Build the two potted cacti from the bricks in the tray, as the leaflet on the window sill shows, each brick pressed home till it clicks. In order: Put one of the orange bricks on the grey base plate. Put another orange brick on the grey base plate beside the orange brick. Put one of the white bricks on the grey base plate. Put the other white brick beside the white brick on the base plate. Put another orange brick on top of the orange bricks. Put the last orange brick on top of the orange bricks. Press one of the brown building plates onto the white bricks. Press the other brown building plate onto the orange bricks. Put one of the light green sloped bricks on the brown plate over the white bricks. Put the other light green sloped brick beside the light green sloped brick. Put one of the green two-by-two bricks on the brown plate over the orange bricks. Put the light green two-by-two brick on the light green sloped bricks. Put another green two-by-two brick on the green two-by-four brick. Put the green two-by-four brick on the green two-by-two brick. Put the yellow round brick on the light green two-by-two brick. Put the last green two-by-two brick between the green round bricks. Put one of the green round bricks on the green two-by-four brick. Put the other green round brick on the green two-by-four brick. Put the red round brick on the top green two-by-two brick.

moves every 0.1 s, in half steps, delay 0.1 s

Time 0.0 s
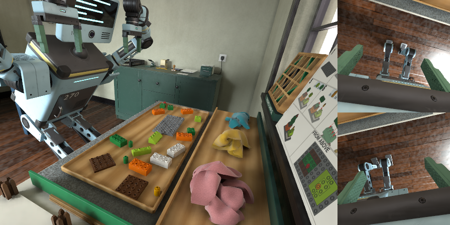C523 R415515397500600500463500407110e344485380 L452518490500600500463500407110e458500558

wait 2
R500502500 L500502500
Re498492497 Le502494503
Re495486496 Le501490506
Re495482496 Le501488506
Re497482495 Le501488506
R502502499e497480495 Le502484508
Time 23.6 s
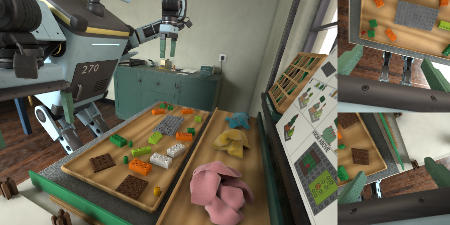C523 R438549328500600502446502416110e361507323 L500519458500600500463500407110e507474534

R519506521500486500500e521512492
R517506520500488500500
R517502518500490500500
R514504515500490500500e520508495
R514500512498490501500
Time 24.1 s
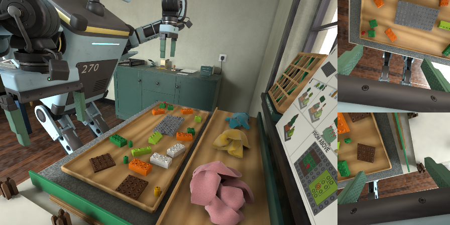C523 R443550333500600502456502410110e367511321 L500519458500600500463500407110e507474534

R512498512498492501500
R511500510500494500500e511498498
R507500508500494500500
R506500506
R503502505498498501500
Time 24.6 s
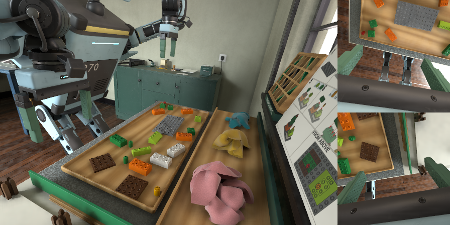C523 R446550336500600501462501407110e371511321 L500518458500600500463500407110e507474534

hold
hold
L499502498500500500470
L502510492
R502500499 L505520485500498500500
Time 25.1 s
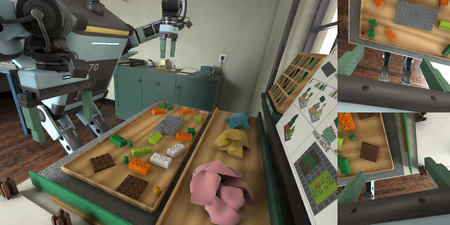C523 R446550336500600500463500407110e372512320 L500519458500600500463500407100e507474534

L508530479500496500500
L510540473500494500500
L512546465500492500500
L513550460500492500500
L511554456500494500500
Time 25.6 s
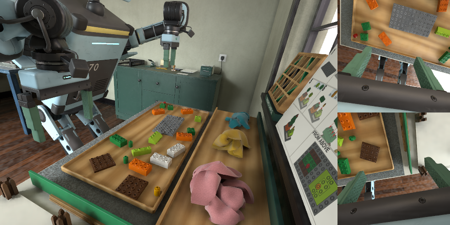C523 R446550336500600500463500407110e373512320 L503529450500600500468500405080e510478528

L511558456499492498500
L512558458499492498500e506522464
Re497494499 L513556462500492500500
L512550465500494500500
R500498500 L509542469497494499500
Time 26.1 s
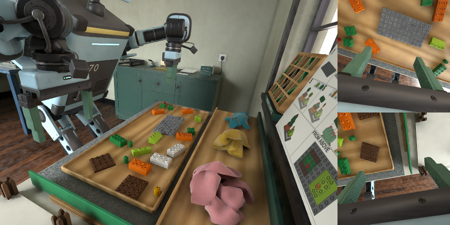C523 R446550336500600500463500407110e373512320 L506543440500600501474500403080e512485517

R498502501500498500500 L506534475
L504522484500498500500
R500500500 L502512492
hold
hold
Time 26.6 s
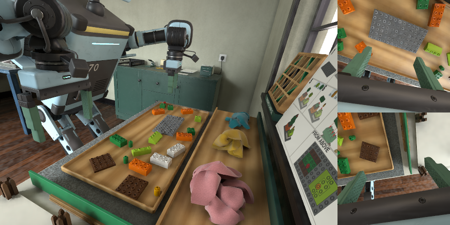C523 R446550336500600500464500407110e372511320 L507551434500600500477500403080e513489511

hold
hold
L505506492499498498466
L509516483499496498500
L514530473500494500500
L518538464500494500500
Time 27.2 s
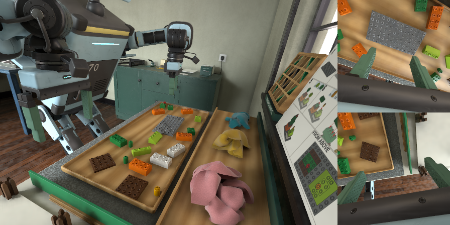C523 R446550336500600500463500407110e372511320 L509554432501600500479500402058e513490509

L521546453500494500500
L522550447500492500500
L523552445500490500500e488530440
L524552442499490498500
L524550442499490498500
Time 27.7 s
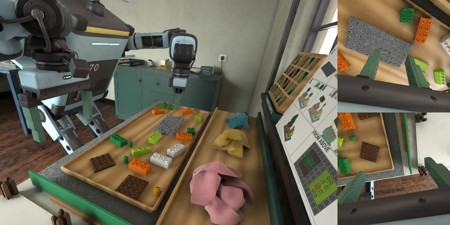C523 R446550336500600500463500407110e372511320 L515567418500600500487500401046e511498496

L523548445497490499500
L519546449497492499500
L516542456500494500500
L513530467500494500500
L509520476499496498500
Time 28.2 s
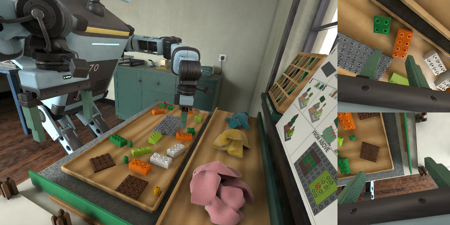C523 R446550336500600500463500407110e372511320 L520580404499600500495500400046e505509480

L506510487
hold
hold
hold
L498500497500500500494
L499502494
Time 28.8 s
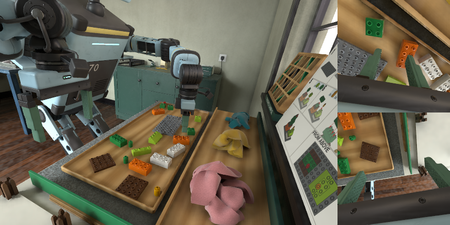C523 R446550336500600500463500407110e372511320 L521582402500600500496500400046e502511476

L496506489
L495508484
L493510481
L492510479
L493510481
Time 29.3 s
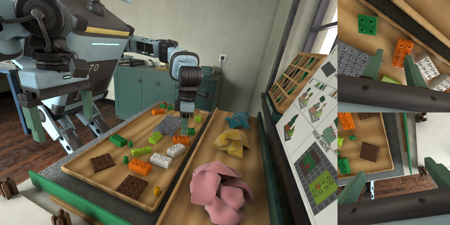C523 R446550336500600500463500407110e372511320 L520583399500600500496500400040e499513472

L495508484
L497508488
L499506491
hold
L499500498
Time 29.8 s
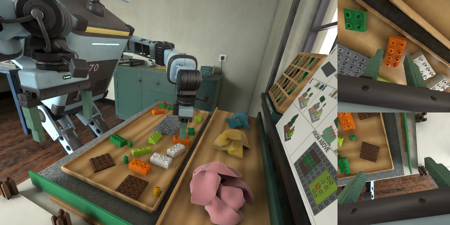C523 R446550336500600500463500407110e372511320 L519585395500600500496500400040e495515467

hold
hold
L500504500
L500508500
L499510498500502500500
L499512498
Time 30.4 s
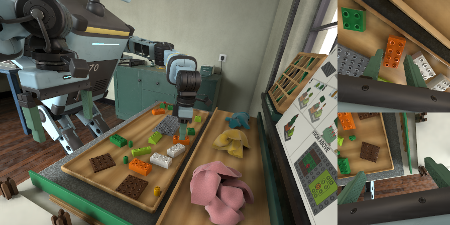C523 R446550336500600500463500407110e372511320 L519586394500600500496500400040e495516466

L500512500
L500512500
L500512500
L500512500
L499510498
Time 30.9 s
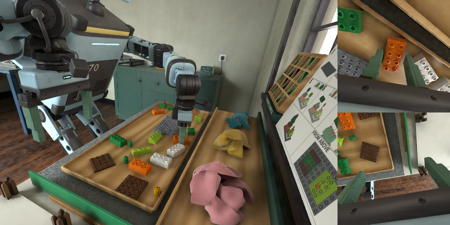C523 R446550336500600500463500407110e372511320 L519590394500600500495500400040e494518466

L499510498
hold
hold
L500500500500500500460
hold
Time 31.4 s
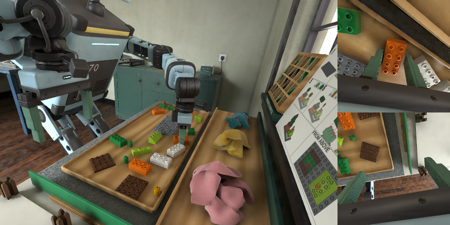C523 R446550336500600500463500407110e372511320 L519592394500600500495500400040e493519465

hold
hold
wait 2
L498496501
L498490501
L499484503e506482503
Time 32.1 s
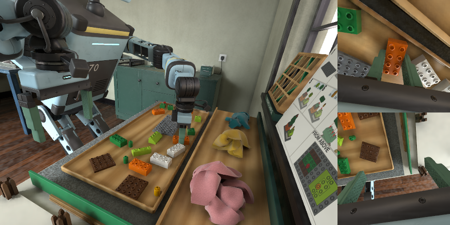C523 R446550336500600500463500407110e372511320 L518591394500600500495500400031e494519465

L499480503
L501480502
L500480500500498500500
L501478502500492500500
L501478506501484502500
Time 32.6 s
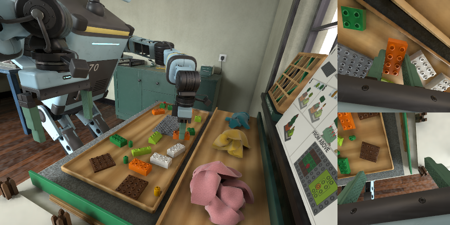C523 R446550336500600500463500407110e372511320 L518585394500600500497500400031e495515467

L499480514501476502500
L498482524500470500500
L498490536500466500500
L499496545500466500500
L497498550500468500500e535480556
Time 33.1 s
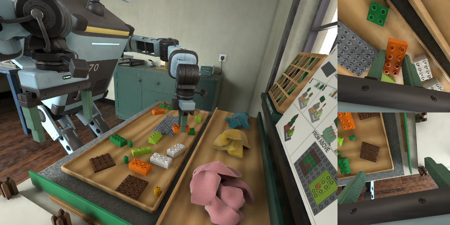C523 R446550336500600500463500407110e372511320 L518581401500600500523500403031e501511474

L495498554499468503500
L495500554501466502500
L498500552500466500500
L498502552500468500500
L497500550501468502500e517486548
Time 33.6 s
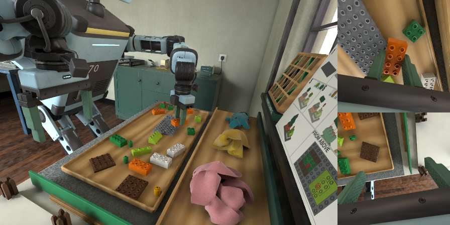C523 R446550336500600500463500407110e372512320 L517581416500600499552499415031e509507489

L497500550501468502500
L498498552500468500500
L499498554500466500500
L501500553501466502500
L500500551501468502500e507488547
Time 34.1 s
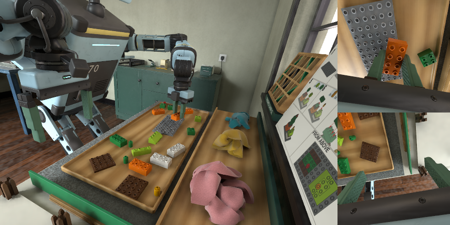C523 R446550336500600500463500407110e372512320 L516581429500600499574499433031e513504503

L497502550500468500500
L498508543500468500500
L495516535501468502500
L497518518500476500500
L499520505502486499500
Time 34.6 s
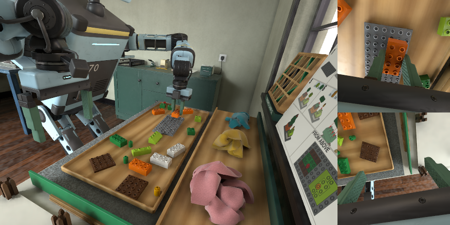C523 R446550336500600500463500407110e372512320 L516583442500600499592500461031e515503515

L499520498
L499518498500498500500
L499512498
L502508499
hold
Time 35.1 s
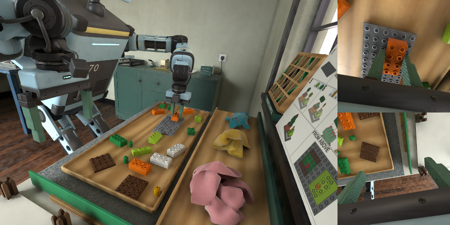C523 R446550336500600500463500407110e372512320 L515588442500600500594500465031e515505514

hold
hold
L499500498
L498502497
L498504497
L501504497
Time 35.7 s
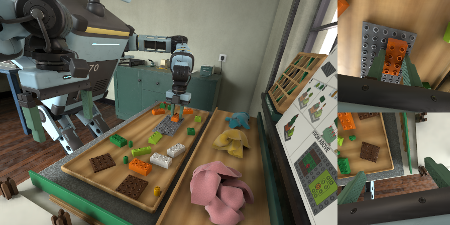C523 R446550336500600500463500407110e372512320 L515588441500600500594500465031e515506514

hold
L499500498
hold
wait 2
L500502500
hold
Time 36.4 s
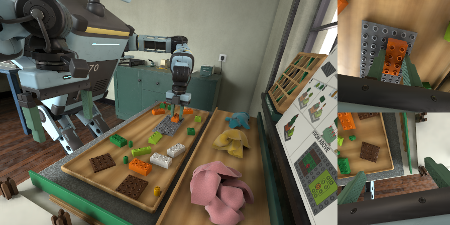C523 R446550336500600500463500407110e372512320 L515589441500600500594500465031e515506513

L498504501
L498504501e499496498
L498506501
hold
L500508500
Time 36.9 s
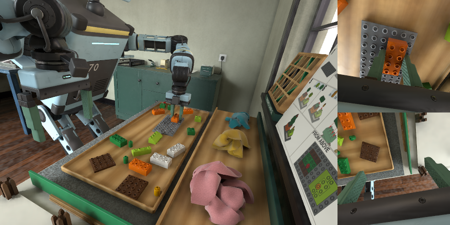C523 R446550336500600500463500407110e372511320 L515589441500600500594500465031e515506513

L500510500
hold
L500512500
L500514500
hold
L500516500
hold
L502500499500500500500
L500500500
hold
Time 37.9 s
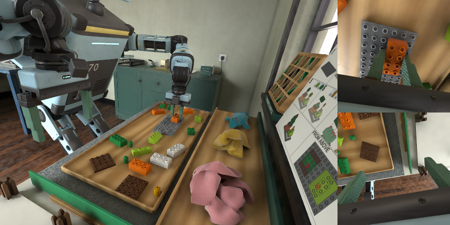C523 R446550336500600500463500407110e372511320 L515589441500600500594500465031e515506512

hold
hold
hold
L500500500498500501500
L501500502498498501500
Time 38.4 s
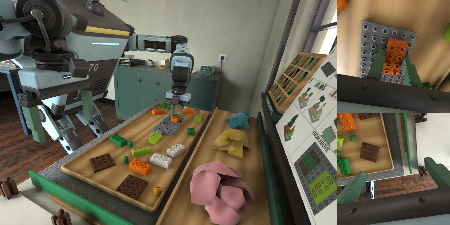C523 R446550336500600500463500407110e372511320 L515589441500600500594500465031e515506513

hold
hold
hold
L500502500
L500504500
L500506500
L500508500
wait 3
L502508499
hold
L499508498
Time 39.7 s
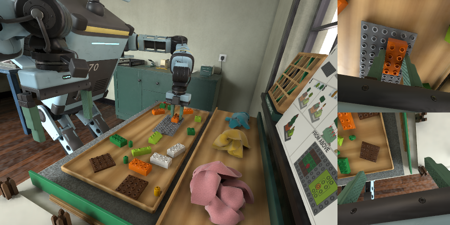C523 R446550336500600500463500407110e372511320 L515589441500600500594500466031e515506513

L498506501
hold
L499508503
hold
L500508504
hold
L502506503
L504508502
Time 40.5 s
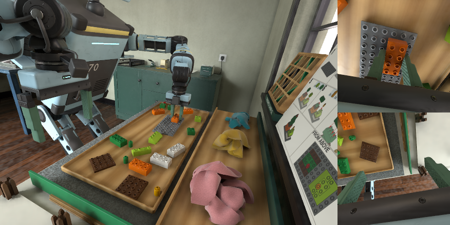C523 R446550336500600500463500407110e372511320 L515589441500600499594500466031e515506513

L503508501
hold
L502508499
L501508497
L498506497
hold
L495508499
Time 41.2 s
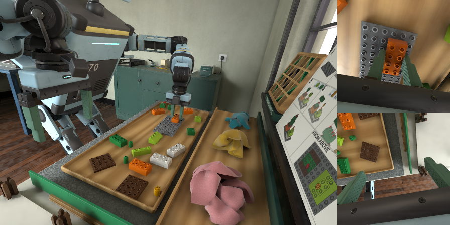C523 R446550336500600500463500407110e372511320 L516589441500600499594500466031e515507513

hold
L494506501
L494506506
L497508506
L501508506
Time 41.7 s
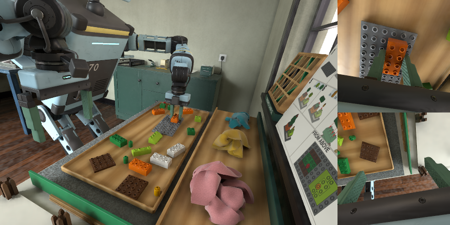C523 R446550336500600500463500407110e372511320 L515589441500600499594500466031e515506513

L504508507
L506508506
L507508508
L508508505
L508508502
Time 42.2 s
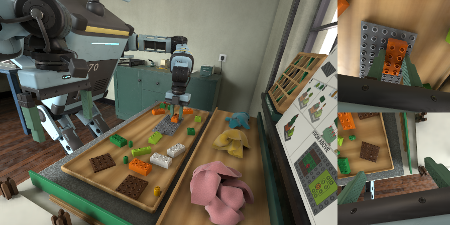C523 R446550336500600500463500407110e372511320 L515589442500600499594500466031e515507514

hold
L504508500
L503508498
L502506496
L501506495
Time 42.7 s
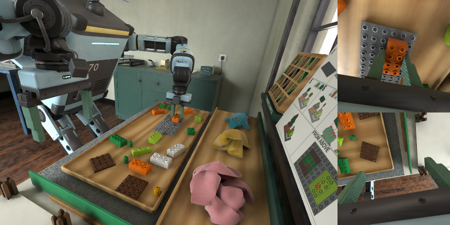C523 R446550336500600500463500407110e372511320 L516589441500600499594500466031e515507514

L500508496
L498508497
L495506496
hold
L495508499
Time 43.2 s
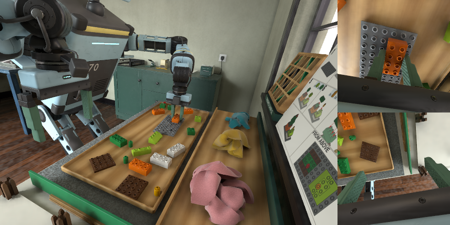C523 R446550336500600500463500407110e372511320 L516589441500600499594500466031e515507513

L494508501
L494506501
L495506503
L496508505
L497508506
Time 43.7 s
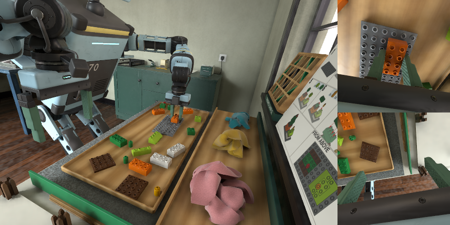C523 R446550336500600500463500407110e372511320 L515589440500600499594500466031e515507513

L500508507
hold
L502508508
L505508509
L508508505
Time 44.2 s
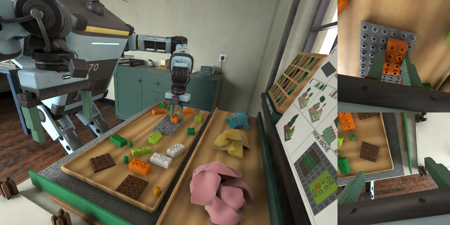C523 R446550336500600500463500407110e372511320 L515589441500600499594500466031e515507514

hold
L506508499
L503508498
L502506499502502499500
L501506497502504499500
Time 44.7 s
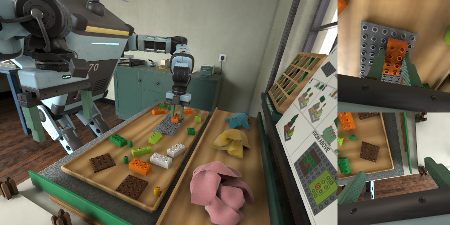C523 R446550336500600500463500407110e372511320 L516589441500600499594500466031e515507514

L501508497500502500500
L497508499500496500500
L497506499500494500500
hold
L498508501500500500500
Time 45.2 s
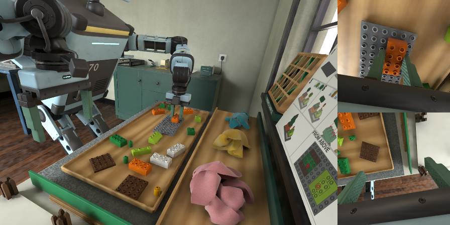C523 R446550336500600500463500407110e372511320 L516589441500600500594500467031e515507513

hold
L497506502500504500500
L498506504501506502500
hold
L499508503500498500500
